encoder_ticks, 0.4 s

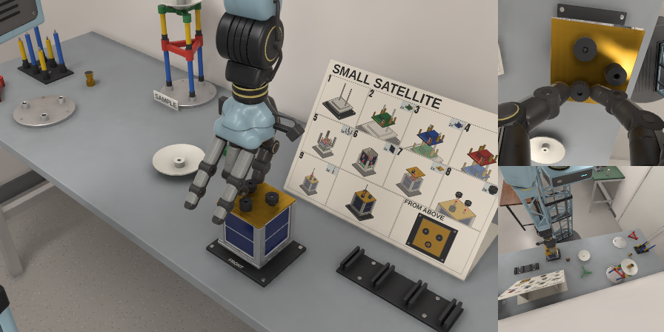R joints 36 62 -4 124 -32 -7 -173, 409 -292 154, 0 0 -100, -97 23 0, 22, tips 0 -25 176, 30 122 159, 0 20 179, -30 125 157. Torso joints 857. Base. Camera -328 -623 774, 74 33 -59, 41 -91 0
2457,2754,2001,3460,1684,1967,85,22,0,-25,176,30,122,159,0,20,179,-30,125,157,857,0,0,2048

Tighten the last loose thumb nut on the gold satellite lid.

2471,2754,2016,3460,1785,1972,203,3,0,-1,166,30,114,167,0,-11,162,-30,118,163,857,0,0,2048
